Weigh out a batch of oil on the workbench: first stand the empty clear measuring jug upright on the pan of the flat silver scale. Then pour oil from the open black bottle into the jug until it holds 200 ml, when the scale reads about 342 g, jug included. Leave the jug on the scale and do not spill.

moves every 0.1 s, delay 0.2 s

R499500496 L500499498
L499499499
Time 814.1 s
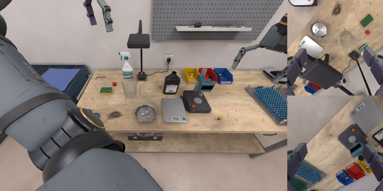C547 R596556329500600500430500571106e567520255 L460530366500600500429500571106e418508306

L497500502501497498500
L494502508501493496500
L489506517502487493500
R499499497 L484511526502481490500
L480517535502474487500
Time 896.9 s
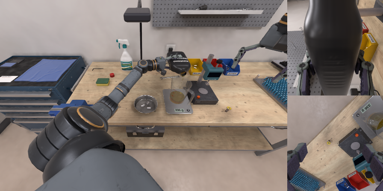C546 R596555332500600499429500571106e566520258 L554588410597499525500600503056e456600327

hold
hold
hold
L500500498498500499500
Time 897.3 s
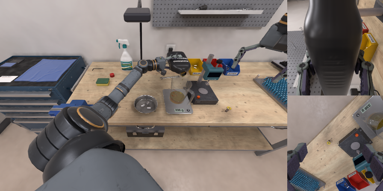C546 R596555332500600499429500571106e566520258 L554588410597499525500600503056e456600327

L500503499495500499500
L500505499492500499500
L500506499490500500500
L500506498489500500500
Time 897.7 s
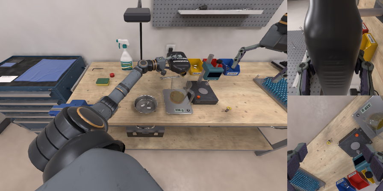C546 R596555332500600499429500571106e566520258 L554589410597499525501600499056e456601327

L500506498489500500500
L499505498491500500500
L499504498492500500500
L499502498
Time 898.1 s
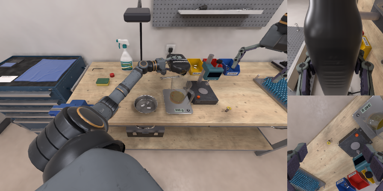C546 R596555332500600499429500571106e566520258 L554591410597502524501599487056e456601327

L499501497496500500500
hold
hold
hold
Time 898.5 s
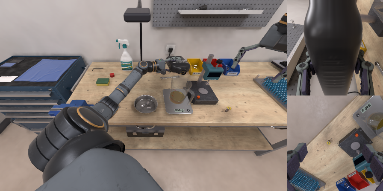C546 R596555332500600499429500571106e566520258 L554592410597503524501598482056e456601327

hold
L500498498
hold
hold
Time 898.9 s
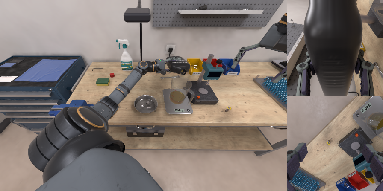C546 R596555332500600499429500571106e566520258 L554593410597504524501598481056e456601327

hold
hold
hold
hold
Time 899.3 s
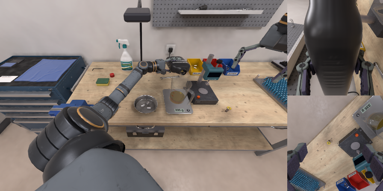C546 R596555332500600499429500571106e566520258 L554593410597504524501598481056e456601327

hold
hold
hold
hold
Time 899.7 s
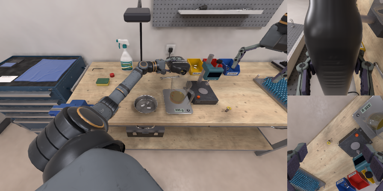C546 R596555332500600499429500571106e566520258 L554593410597504524501598481056e456601327

hold
hold
hold
hold
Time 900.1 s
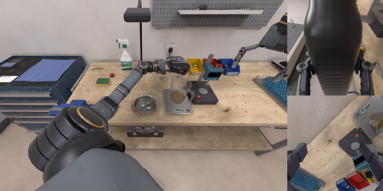C546 R596555332500600499429500571106e566520258 L554593410597504524501598481056e456601327

hold
hold
hold
hold
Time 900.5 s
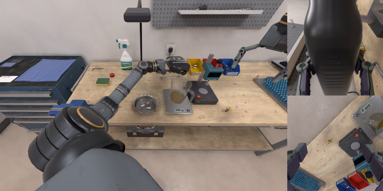C546 R596555332500600499429500571106e566520258 L554593410597504524501598481056e456601327

hold
hold
hold
hold
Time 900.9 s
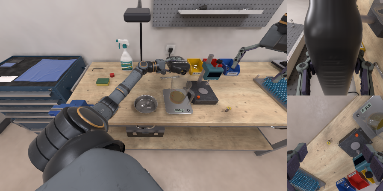C546 R596555332500600499429500571106e566520258 L554593410597504524501598481056e456601327

hold
hold
hold
hold
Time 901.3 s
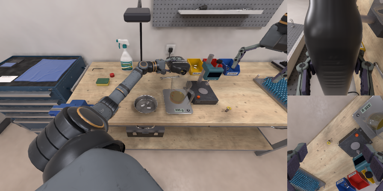C546 R596555332500600499429500571106e566520258 L554593410597504524501598481056e456601327

hold
hold
hold
hold
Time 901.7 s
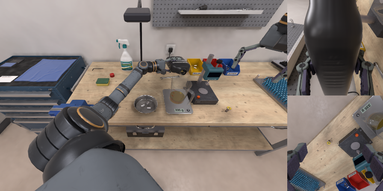C546 R596555332500600499429500571106e566520258 L554593410597504524501598481056e456601327

hold
L500497498501500499500
L500496498503500499500
L500495498505500500500
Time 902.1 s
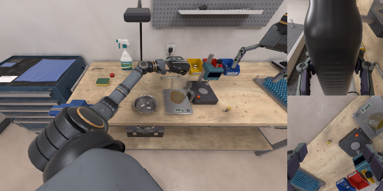C546 R596555332500600499429500571106e566520258 L554593410597504524501598481056e456601327

L500493498506500500500
L500492498507500500500
L500491498508500500500
L500491497508500500500
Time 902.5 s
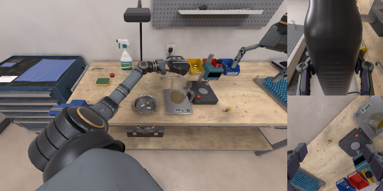C546 R596555332500600499429500571106e566520258 L554592410597502524501599486056e456601327

L500492497508500500500
L500492497507500500500
L499493498506500500500
L499493498505500500500
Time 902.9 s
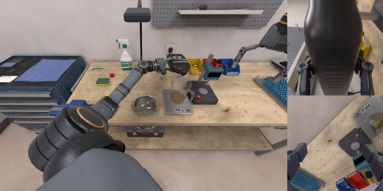C546 R596555332500600499429500571106e566520258 L554590410597500524501600495056e456601327

L499494498505500500500
L500495498504500500500
L500495498503500500500
L500496498502500500500
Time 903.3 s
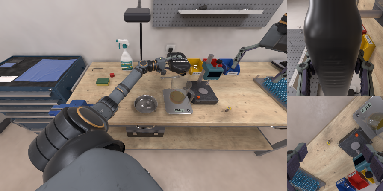C546 R596555332500600499429500571106e566520258 L554589410597499524501600500056e456600327

L499496497502500500500
hold
hold
L500497498
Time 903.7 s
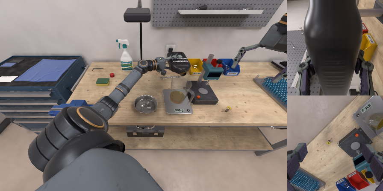C546 R596555332500600499429500571106e566520258 L554588410597499524501600502056e456600327

hold
hold
hold
hold
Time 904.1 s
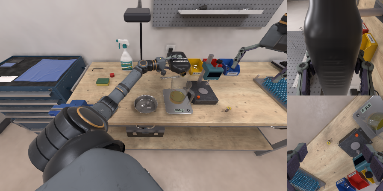C546 R596555332500600499429500571106e566520258 L554588410597499524501600502056e456600327

hold
hold
hold
hold
